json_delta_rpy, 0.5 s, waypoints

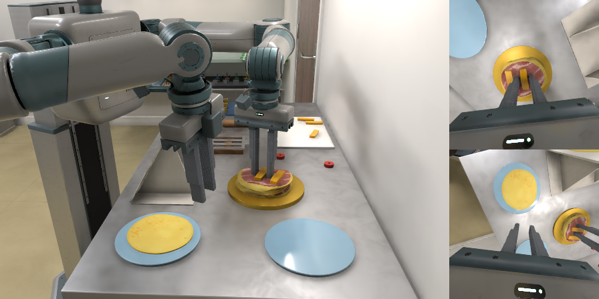R 595 -318 131, 0 14 -99, 0 99 14, 28. L 610 -67 56, 0 0 -100, -100 0 0, 28. Camera 913 -831 478, -43 81 -41, 89 46 -2

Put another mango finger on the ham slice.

{"right": {"position": {"x": 0.0, "y": 0.1, "z": 0.0}}, "left": {"position": {"x": 0.0, "y": -0.1, "z": 11.1}, "grip": 0.19}}
